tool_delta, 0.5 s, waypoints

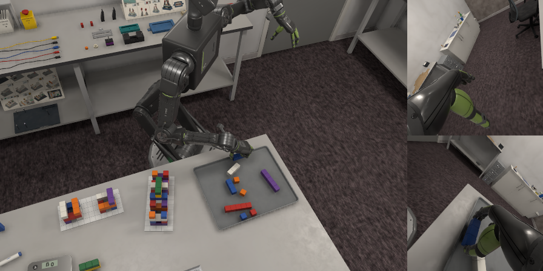R 262 1427 930, 0 100 0, 92 0 38, 69, tips 15 5 125, 24 89 125, 7 90 125, -10 40 61, -21 39 55. L 473 1103 1420, 0 100 0, -91 0 42, 96, tips 15 12 123, 21 -106 124, 4 -106 125, -13 -107 122, -28 -104 102. Base. Camera 1469, 5 81 59, 100 -6 0

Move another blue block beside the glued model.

R474440441501500509485t502534495i499482499m500483497r500500497l500501498 L500500500500500500500 B500500500
